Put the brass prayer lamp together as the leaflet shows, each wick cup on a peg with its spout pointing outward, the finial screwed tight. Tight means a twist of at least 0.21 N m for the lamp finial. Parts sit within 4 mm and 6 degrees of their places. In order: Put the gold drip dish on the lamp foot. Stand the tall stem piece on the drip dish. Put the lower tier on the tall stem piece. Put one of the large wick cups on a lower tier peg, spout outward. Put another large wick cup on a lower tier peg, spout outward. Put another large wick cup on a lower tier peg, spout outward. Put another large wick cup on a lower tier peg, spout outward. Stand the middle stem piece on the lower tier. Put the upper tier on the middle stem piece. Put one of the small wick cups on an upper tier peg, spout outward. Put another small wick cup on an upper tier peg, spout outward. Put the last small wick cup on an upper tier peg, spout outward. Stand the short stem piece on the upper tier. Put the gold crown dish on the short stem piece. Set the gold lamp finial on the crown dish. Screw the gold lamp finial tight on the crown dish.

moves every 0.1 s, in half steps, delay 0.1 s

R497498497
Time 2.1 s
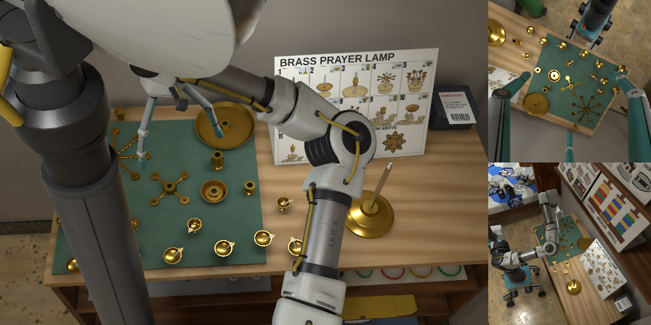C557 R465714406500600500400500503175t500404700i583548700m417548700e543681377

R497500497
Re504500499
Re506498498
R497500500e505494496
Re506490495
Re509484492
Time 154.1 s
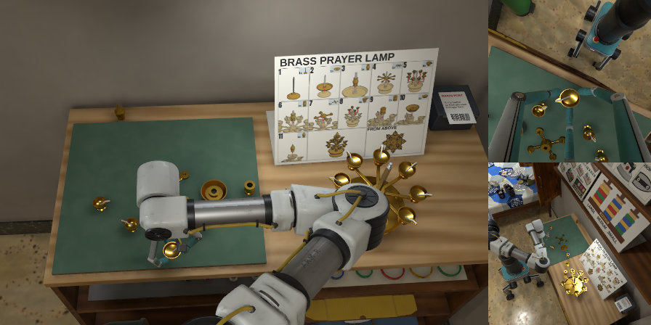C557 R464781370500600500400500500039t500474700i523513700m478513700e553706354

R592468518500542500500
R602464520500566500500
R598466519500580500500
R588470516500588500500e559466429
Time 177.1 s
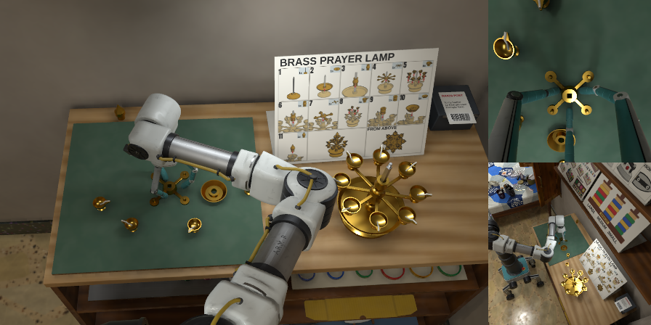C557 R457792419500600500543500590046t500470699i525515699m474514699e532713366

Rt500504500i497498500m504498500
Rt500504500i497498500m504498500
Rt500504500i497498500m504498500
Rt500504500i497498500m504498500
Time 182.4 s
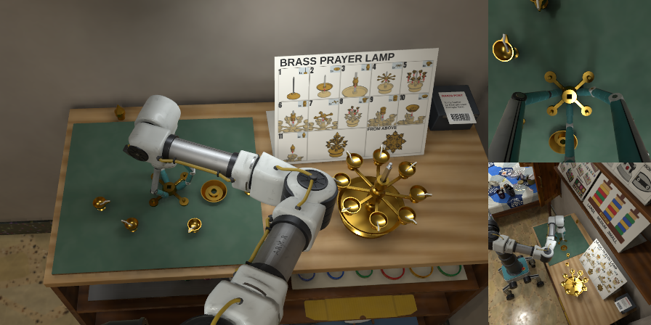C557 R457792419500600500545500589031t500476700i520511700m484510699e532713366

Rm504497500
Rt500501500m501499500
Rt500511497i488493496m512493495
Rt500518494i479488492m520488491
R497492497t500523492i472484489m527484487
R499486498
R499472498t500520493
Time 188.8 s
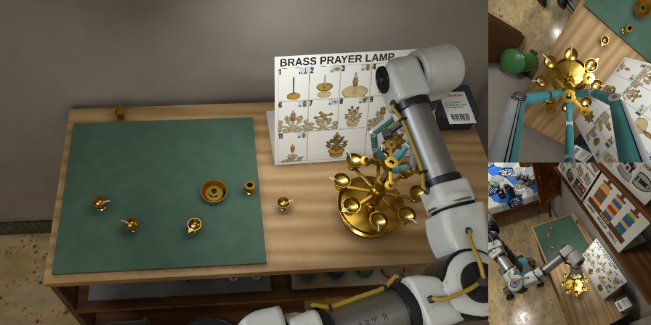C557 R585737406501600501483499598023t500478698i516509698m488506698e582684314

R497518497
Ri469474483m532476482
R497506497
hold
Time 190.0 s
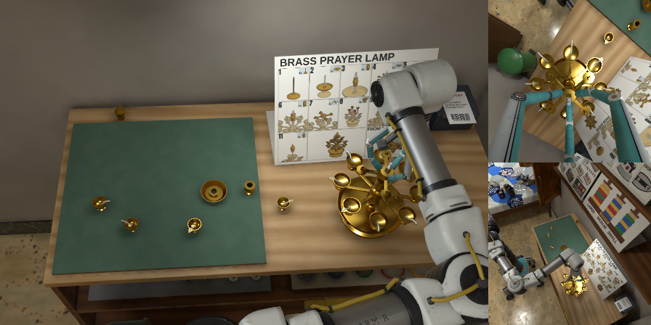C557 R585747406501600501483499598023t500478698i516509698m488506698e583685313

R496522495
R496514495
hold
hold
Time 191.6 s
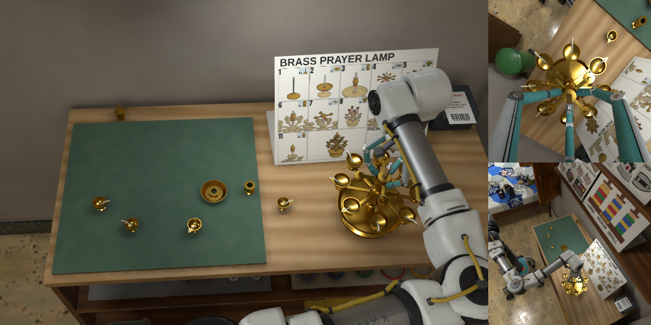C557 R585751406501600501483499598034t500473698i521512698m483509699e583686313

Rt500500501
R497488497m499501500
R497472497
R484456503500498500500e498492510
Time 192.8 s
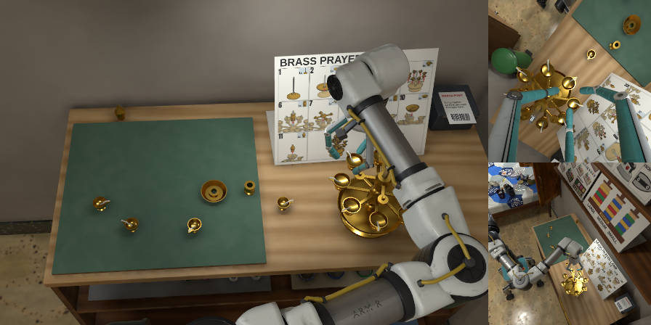C557 R561745412500600501473499596049t500469700i526515699m473515699e579686322

R392608487498486501500e491522518
R398612485500488500500e490526519
R402612484
R411604485501496502500
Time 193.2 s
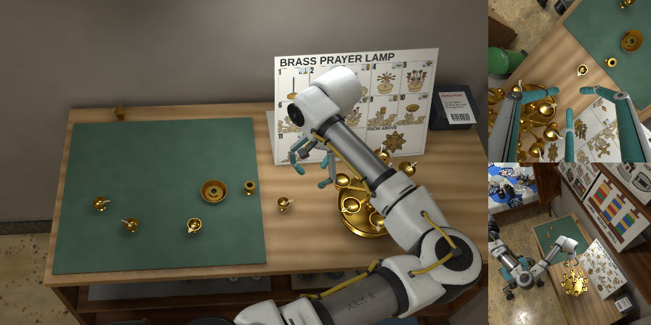C557 R544761411501600500465500594049t500469700i526515699m473515699e578690325

R427592487
R448570490
R468552492
R482534494
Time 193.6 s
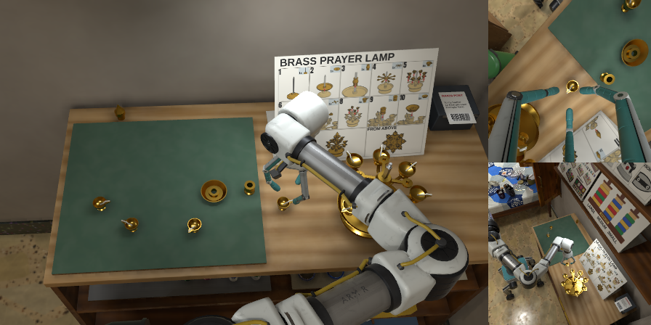C557 R532777409500600500463500593049t500469700i526515699m473515699e575695329

R492520496
R496510498
hold
hold
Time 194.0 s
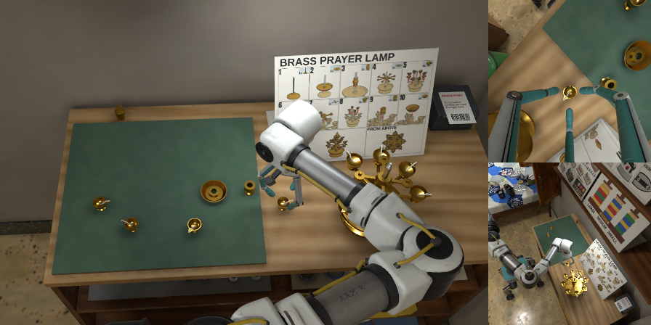C557 R530782409500600500463500593049t500469700i526515699m473515699e575696329

hold
R497498497
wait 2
R499510498
R499522498
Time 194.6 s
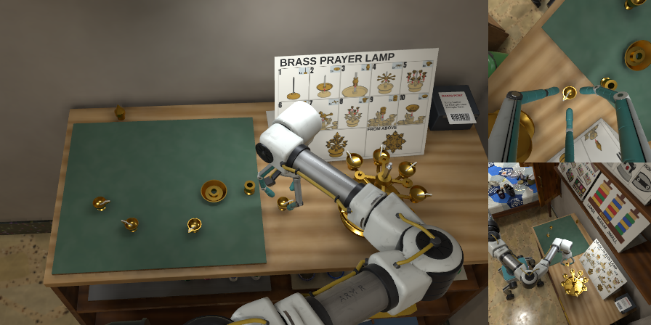C557 R529782409500600500463500593049t500469700i526515699m473515699e575697329

R499536498
R499542498t500503500i499499501m503499500
R499536498t500505500i494496501m504498500
R499526498t500505500i496498500m504498500
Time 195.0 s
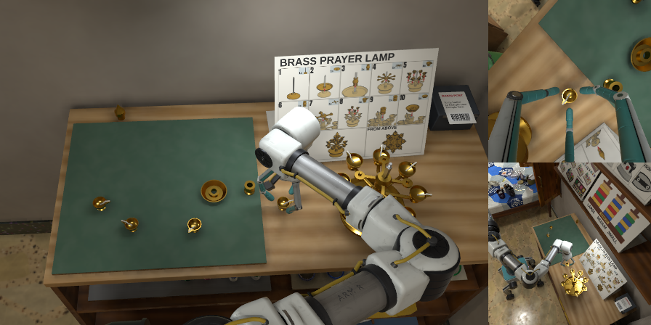C557 R530788409500600500463500593047t500470699i526515700m474515699e574698330

R497514497t500505500i495497500m504498500
Rt500505500i496498500m504498500
Rt500504500m504498500
Rt500507498i491495497m509495497
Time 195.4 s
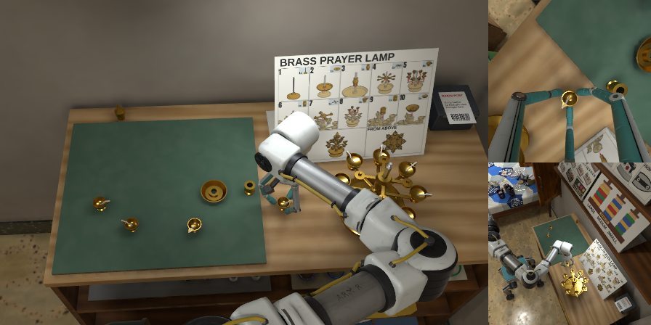C557 R529791409500600500463500593033t500477699i520511700m479512699e574699330

Rt500501500i499500500m501499500
R499496498
R499492498t500499501i501501501m500500501
R499484498
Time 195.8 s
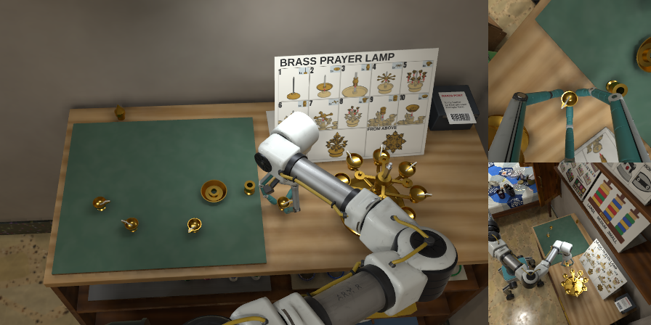C557 R529791409500600500463500593031t500478699i518511700m480511699e574699330

R499470498
R499460498
R497456497
R497460497
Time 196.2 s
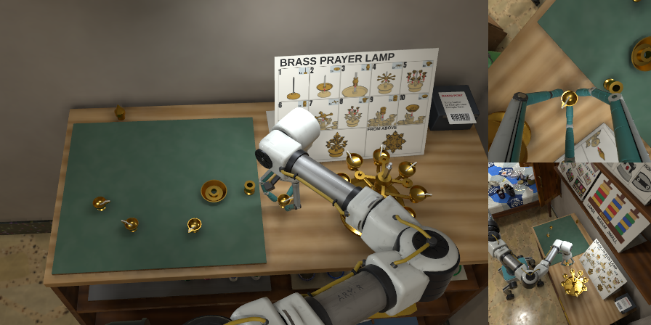C557 R530787409500600500463500593031t500478700i519511700m481511700e574699330

R497472497
hold
hold
hold
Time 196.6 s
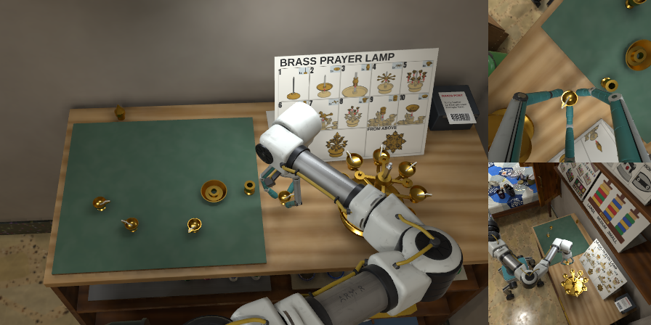C557 R530783409500600500463500593031t500478700i519511700m481511700e575697329

hold
R499480498
R502460496
R513426487
R527402473e520460468
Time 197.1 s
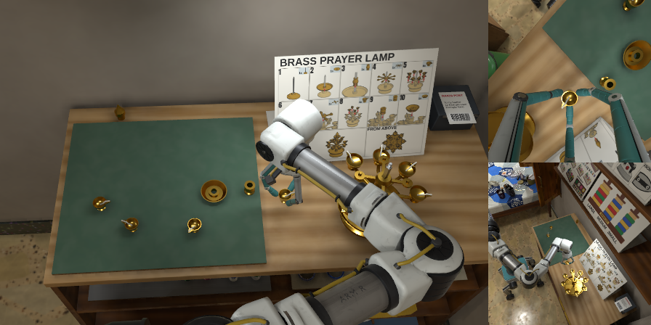C557 R530780409500600500463500593031t500478700i519511700m481511700e575697329

R547386459500504500500
R565386444500510500500
R581398432497516500500
R590408424497522500500
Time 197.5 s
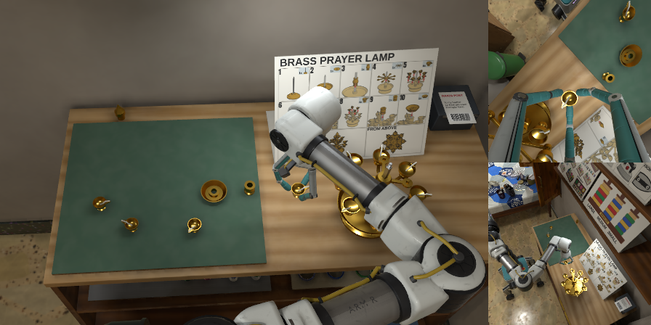C557 R537763403500600501466499594031t500478700i519511700m481511700e579690322

R599418422497526500500
R606422427500528500500
R613424439500528500500
R618424455500528500500
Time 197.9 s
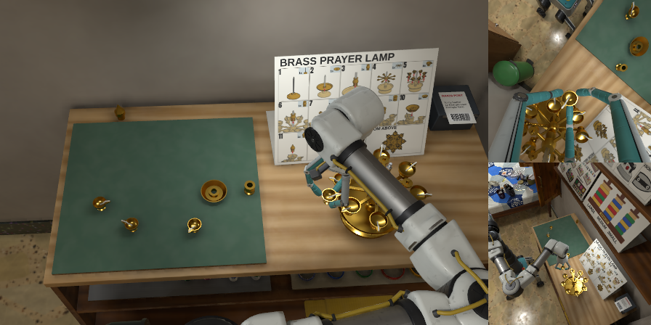C557 R553751391500600500479500598031t500478700i519511700m481511700e584684307

R620424480499526498500
R622424504499526498500
R620428531499526498500
R617434549499522498500
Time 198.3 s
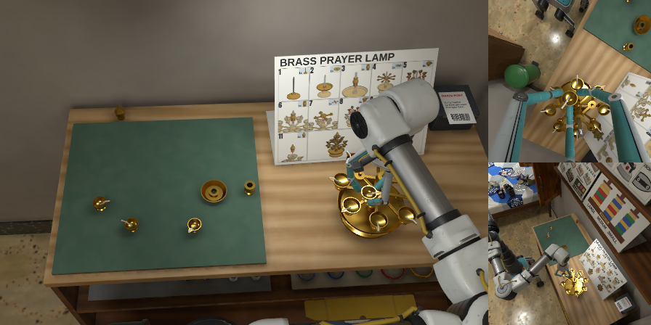C557 R573739389500600500494500600031t500478700i519511700m481511700e586681298

R613448563499516498500
R604466565
R584494556
R561516540
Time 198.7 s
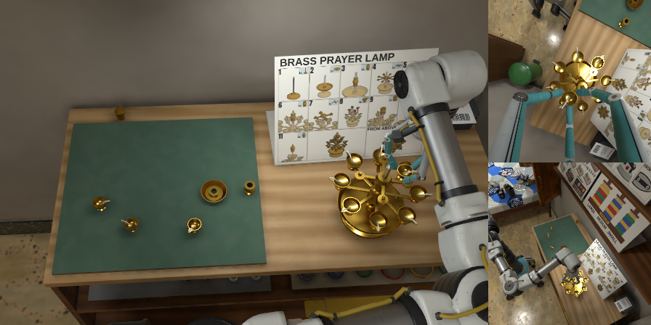C557 R591731398499600499502501600031t500478700i519511700m481511700e584682308

R535528523
R516528510
R504522502
R499514498
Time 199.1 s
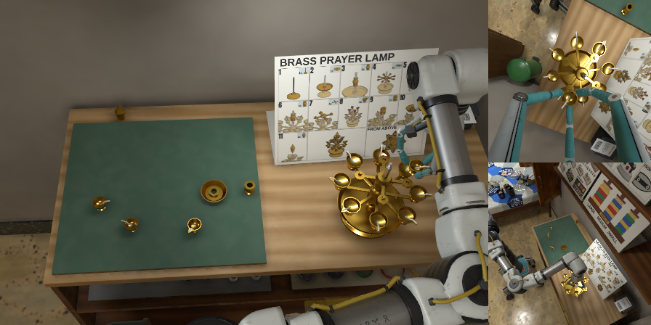C557 R597736403500600499502501600031t500478700i519511700m481511700e582684314

hold
R497502497
hold
hold
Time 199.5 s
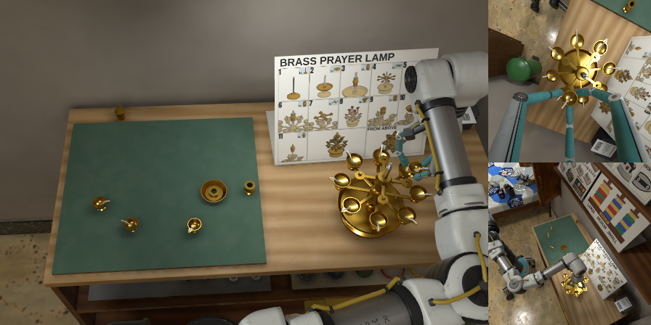C557 R597737403500600500502500600031t500478700i519511700m481511700e582684314

hold
R497508497
R497520497
R497532497
R497536497
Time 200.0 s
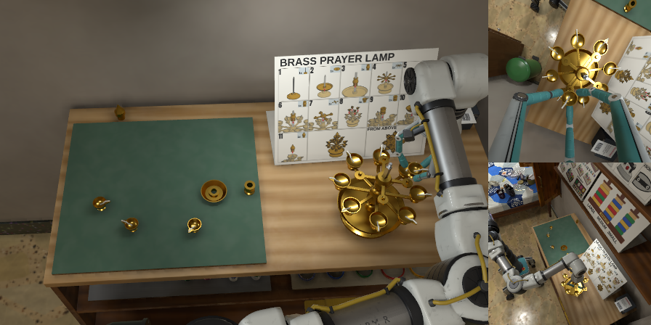C557 R597739403500600500502500600031t500478700i519511700m481511700e583684313

R497534497
R497526497
R497520497
R497514497
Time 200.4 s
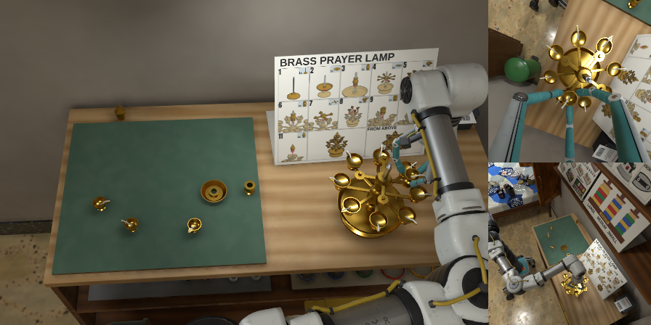C557 R597745403500600500502500600031t500478700i519511700m481511700e583685312

R497508500
hold
hold
R497498497
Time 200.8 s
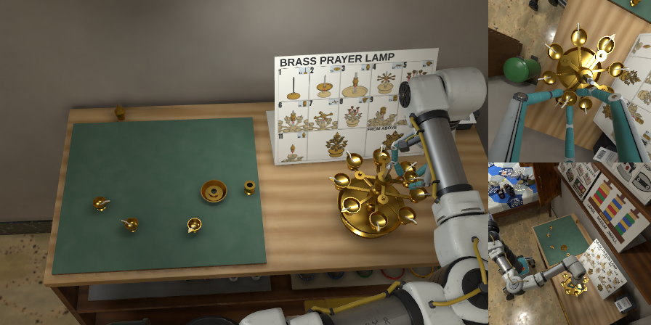C557 R598747403500600500502500600031t500478700i519511700m481511700e583685312

hold
hold
R497496497t500496500i504502500m497502500
Rt500494500i506503500m495503500
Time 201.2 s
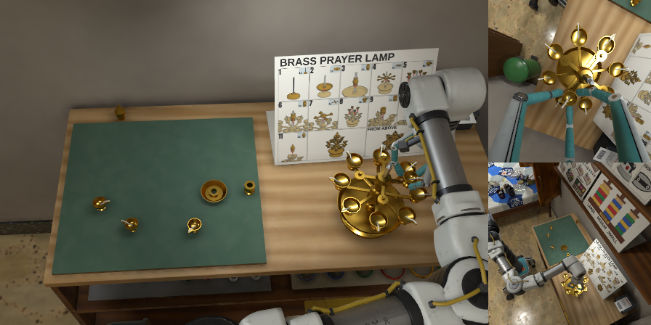C557 R598747403500600500502500600031t500478700i519511700m481511700e583685312

R497494497m495503500
hold
hold
hold
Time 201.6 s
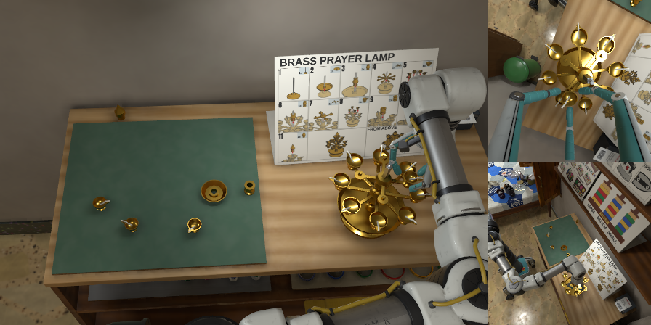C557 R598747403500600500502500600043t500472700i525514700m476514700e583685312

R497480497
R496460498
R488428502e497486515
R475406505
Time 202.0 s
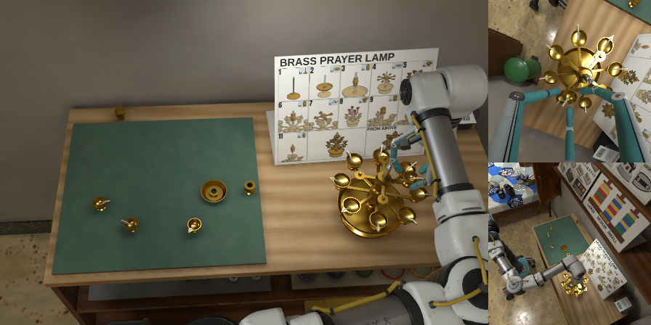C557 R597744403500600500502500600044t500472700i525514700m476514700e583685312

R450410512
R427432518
R398474526500498500500
R377508530500496500500t500498500i501501500m499501500
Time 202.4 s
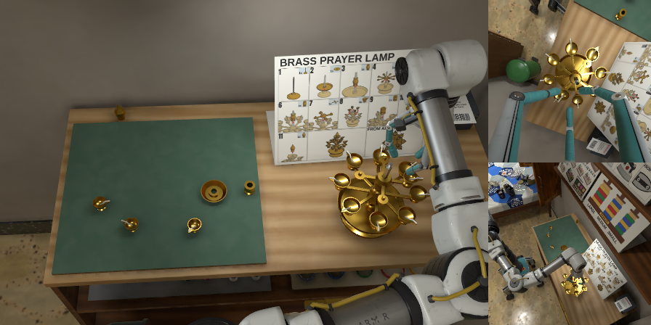C557 R588731406500600500502500600044t500472700i525514700m476514700e581683316

R365534524501494502500t500497500i502501500m498501500
R359546514501492502500i502501499
R359552501501492502500
R357554492500492500500
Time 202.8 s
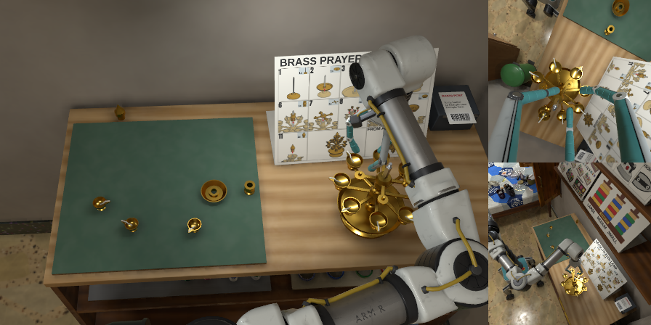C557 R570736409500600500499500600048t500469700i526515700m474515700e580684319

R359554485498494501500e494510515
R358554481498492501500
R360554477500492503500
R361554471500492503500
